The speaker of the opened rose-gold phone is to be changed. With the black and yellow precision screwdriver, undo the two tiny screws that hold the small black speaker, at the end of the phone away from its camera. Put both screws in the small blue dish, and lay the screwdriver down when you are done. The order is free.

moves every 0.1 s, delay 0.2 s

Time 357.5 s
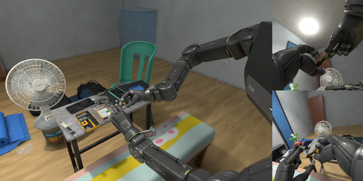C530 R485603399429557459442485580006t512530604i520549605m505549604r491536547l482535542e572565457 L479607394455519587543590502040t513487604i520434605m505434605r491466555l482467550e553598303

L510495481
L509496483
hold
hold
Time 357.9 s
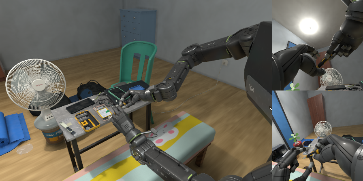C530 R485603399429557459442485580006t512530604i520549605m505549604r491536547l482535542e572565457 L481607391455520587543590502040t513487604i520434605m505434605r491466556l482467550e555600299

L501499498
hold
hold
L508497487
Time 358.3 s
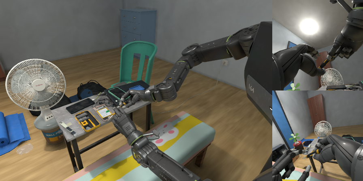C530 R485603399429557459442485580006t512530604i520549605m505549604r491536547l482535542e572565457 L482606389455519587543590502040t513487604i520434605m505434605r491466556l482467550e557601296

R500499500 L515496474
R495498505502502496500 L524494460
R490497511504503490500 L529493451
R484496518506505484500 L532493446
